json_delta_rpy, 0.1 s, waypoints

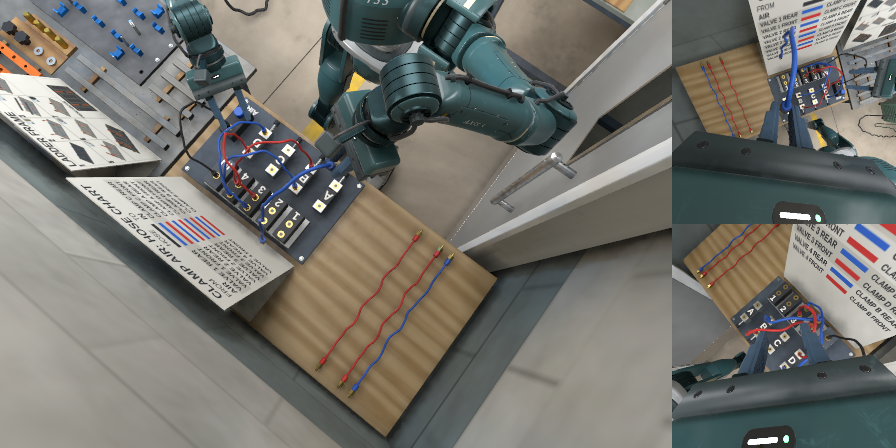R 456 -66 319, 31 53 -79, 87 -50 0, 44. L 467 229 567, 34 -24 -91, -53 -85 3, 14. Base. Camera 640 366 1208, -15 -12 -98, -62 79 0

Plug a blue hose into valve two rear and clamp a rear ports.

{"right": {"position": {"x": 0.0, "y": -0.3, "z": 0.0}}, "left": {"position": {"x": -19.8, "y": -39.7, "z": 11.6}, "rotation": {"roll": -2.7, "pitch": -4.3, "yaw": -6.2}, "grip": 0.00}, "base": {"forward": -0.1, "left": 0.1, "turn_left": 0.0}}
